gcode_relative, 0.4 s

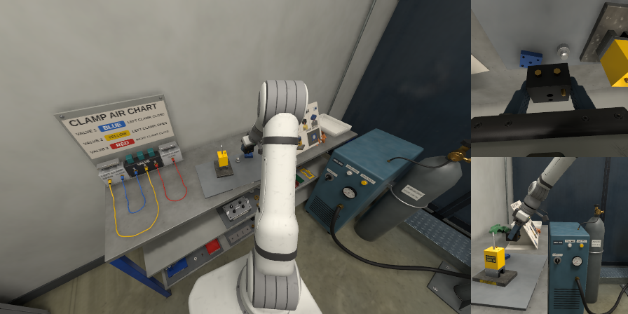R 652 -231 151, 51 2 -86, -3 100 0, 56. Camera 1 117 727, 69 -29 -66, -39 -92 0

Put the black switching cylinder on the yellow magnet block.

G91 G1 X3.1 Y11.5 Z11.5 A-0.1 B0.1 C-16.5 S45.7
